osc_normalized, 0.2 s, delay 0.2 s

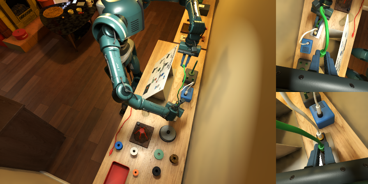R 503 -264 86, 15 69 -70, 98 -22 -2, 13. L 460 -131 346, -1 -28 -96, -100 0 0, 13. Base. Camera 433 -781 996, -20 49 -85, 93 36 -1

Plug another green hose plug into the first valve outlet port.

[0.000, 0.000, 0.000, 0.000, 0.000, 0.000, 0.88, 0.000, 0.000, 0.000, 0.000, 0.000, 0.000, 1.00, 0.000, 0.000, 0.000]
